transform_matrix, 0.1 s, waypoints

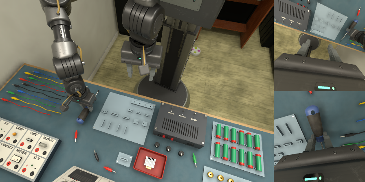R 615 -183 32, 5 1 -100, 20 -98 0, 26. L 494 44 299, 0 -3 -100, 32 -95 2, 60. Base. Camera 777 200 719, -45 -28 -85, -50 86 -2
right matrix: 0.979 0.197 0.045 0.615 0.197 -0.980 0.009 -0.183 0.046 0.001 -0.999 0.032; gripper: 0.026
left matrix: 0.948 0.319 -0.003 0.494 0.319 -0.947 -0.027 0.044 -0.012 0.024 -1.000 0.299; gripper: 0.060
base: 0.000 0.000 0.000

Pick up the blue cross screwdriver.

right matrix: 0.975 0.202 0.097 0.617 0.201 -0.979 0.023 -0.182 0.100 -0.003 -0.995 0.053; gripper: 0.000
left matrix: 0.948 0.319 -0.003 0.494 0.319 -0.947 -0.027 0.044 -0.011 0.024 -1.000 0.300
